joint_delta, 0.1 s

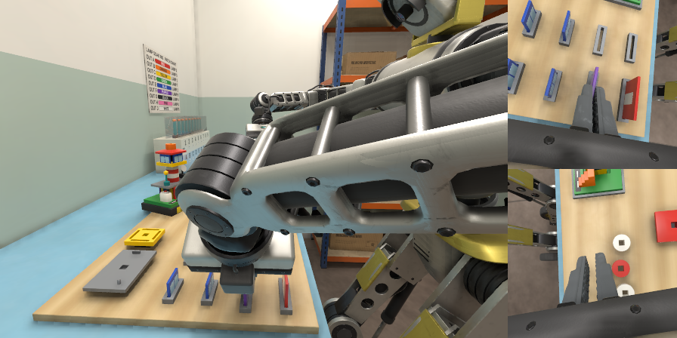R joints 88 72 -93 111 -65 72 -66, 380 -232 126, -8 49 -87, 98 17 0, 10. L joints 79 75 -99 107 -61 54 -72, 385 239 58, 2 -61 -79, -100 -3 0, 3. Torso joints 381. Base. Camera 349 543 274, 8 -97 -22, -100 -8 0

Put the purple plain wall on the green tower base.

L500500500500500500500497 B500500500
